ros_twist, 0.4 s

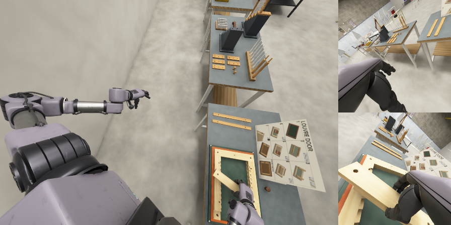R 375 -376 93, 0 0 -100, 99 11 0, 43, tips 15 18 124, 23 76 125, 5 77 126, -13 77 122, -33 70 109. L 360 438 260, 0 0 -100, -100 0 0, 96, tips 15 12 123, 26 -105 124, 5 -106 125, -16 -106 122, -40 -102 103. Base. Camera 203 40 954, 30 27 -92, 67 -74 0

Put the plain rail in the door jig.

right_twist: {linear: {x: 0.000, y: 0.000, z: 0.000}, angular: {x: 0.00, y: 0.00, z: 0.00}}
right_gripper: {position: 0.028}
right_thumb: {thumb_x: 0.000, thumb_y: 0.000, thumb_z: 0.000}
right_index: {index_x: 0.000, index_y: 0.000, index_z: 0.000}
right_middle: {middle_x: 0.000, middle_y: 0.000, middle_z: 0.000}
right_ring: {ring_x: 0.000, ring_y: 0.000, ring_z: 0.000}
right_little: {little_x: 0.000, little_y: 0.000, little_z: 0.000}
left_twist: {linear: {x: 0.000, y: 0.000, z: 0.000}, angular: {x: 0.00, y: 0.00, z: 0.00}}
left_gripper: {position: 0.096}
left_thumb: {thumb_x: 0.000, thumb_y: 0.000, thumb_z: 0.000}
left_index: {index_x: 0.000, index_y: 0.000, index_z: 0.000}
left_middle: {middle_x: 0.000, middle_y: 0.000, middle_z: 0.000}
left_ring: {ring_x: 0.000, ring_y: 0.000, ring_z: 0.000}
left_little: {little_x: 0.000, little_y: 0.000, little_z: 0.000}
cmd_vel: {linear: {x: -0.013, y: 0.024}, angular: {z: -0.095}}
